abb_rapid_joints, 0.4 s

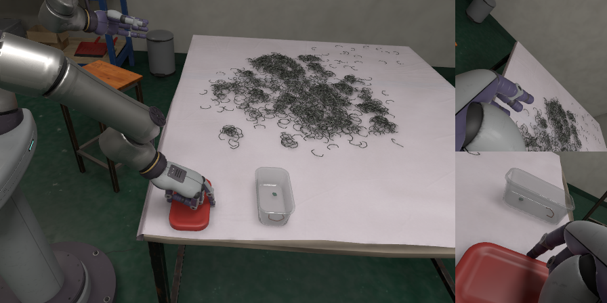R joints -2 45 96 84 -21 -75, 600 -187 18, 8 16 -98, 95 -32 2, 54, tips 15 -2 137, 28 106 139, 5 32 88, -11 28 78. L joints -18 10 133 68 -66 50, 478 317 294, 99 0 -17, 6 -94 34, 106, tips 17 12 136, 28 -115 137, 5 -116 138, -18 -116 134. Camera 592 -748 635, 13 77 -63, 99 -13 5
T_ROB_R: MoveAbsJ [-2.5,45.2,95.8,84.4,-20.5,-74.8], vmax, fine, tool0;
T_ROB_R: g_MoveTo 54.1;
T_ROB_R: Set_thumb [15.2,-1.7,136.7];
T_ROB_R: Set_index [27.5,105.9,138.8];
T_ROB_R: Set_middle [5.5,32.0,87.9];
T_ROB_R: Set_ring [-10.8,27.5,78.2];
T_ROB_L: MoveAbsJ [-18.2,10.1,132.9,68.3,-66.1,50.0], vmax, fine, tool0;
T_ROB_L: g_MoveTo 105.6;
T_ROB_L: Set_thumb [16.5,12.1,135.7];
T_ROB_L: Set_index [28.4,-114.9,137.3];
T_ROB_L: Set_middle [5.5,-115.6,137.8];
T_ROB_L: Set_ring [-17.6,-116.0,133.8];

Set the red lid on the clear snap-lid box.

T_ROB_R: MoveAbsJ [-2.4,44.4,95.7,86.7,-20.4,-77.3], vmax, fine, tool0;
T_ROB_R: g_MoveTo 38.4;
T_ROB_R: Set_thumb [18.2,26.2,136.7];
T_ROB_R: Set_index [25.7,78.5,139.3];
T_ROB_R: Set_middle [5.5,30.5,81.3];
T_ROB_R: Set_ring [-10.8,27.3,71.5];
